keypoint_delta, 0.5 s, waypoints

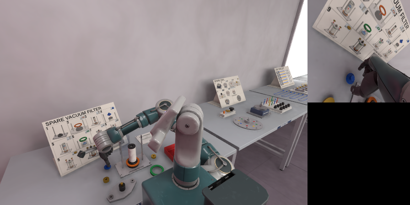R -266 606 676, 15 99 8, -51 1 86, 35, tips 15 12 124, 15 81 125, 6 44 74, -10 40 66, -22 39 59. Base. Camera 657, -1 37 93, 100 2 0

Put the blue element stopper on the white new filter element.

R501523498502499498497499505t500500500i500499500m500500500r500500500l500500499 B500500500
